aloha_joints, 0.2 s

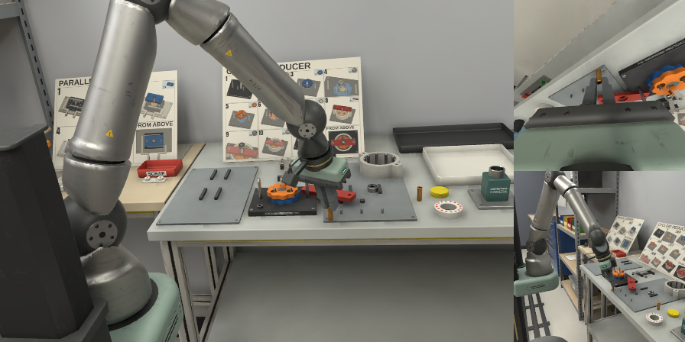R joints 46 20 -14 122 33 26 -56, 325 -390 41, 28 -16 -94, 50 87 0, 10. Torso joints 477. Base. Camera -603 -403 518, 91 16 -39, 14 -99 -10
[0.799, 0.343, -0.243, 2.126, 0.575, 0.446, -0.983, 0.09, 0.477, 0.000, 0.000, 0.000]

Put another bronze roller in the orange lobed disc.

[0.776, 0.316, -0.268, 2.114, 0.537, 0.482, -0.943, 0.00, 0.477, 0.000, 0.000, 0.000]
